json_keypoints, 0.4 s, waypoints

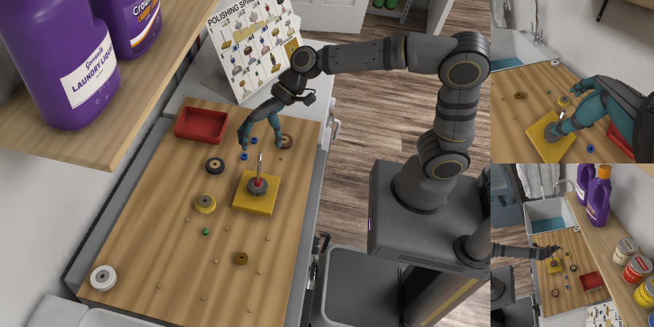R 492 89 220, -14 40 -90, 95 32 0, 71, tips 13 -3 105, 20 81 105, 6 81 105. Base. Camera 400 723 902, 13 -63 -76, -97 -23 3
{"arm": {"points": [508.1, 40.6, 328.3, 448.6, 74.4, 219.7, 534.8, 103.8, 219.8], "thumb": [13.1, -2.9, 104.7], "index": [20.1, 80.7, 105.5], "middle": [5.7, 81.0, 104.8]}, "base": [0.0, 0.0, 0.000]}

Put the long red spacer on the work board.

{"arm": {"points": [508.7, 41.9, 293.5, 458.6, 78.9, 185.0, 525.6, 101.8, 185.0], "thumb": [13.2, 8.5, 104.7], "index": [20.1, 69.3, 105.5], "middle": [5.7, 68.4, 105.0]}}
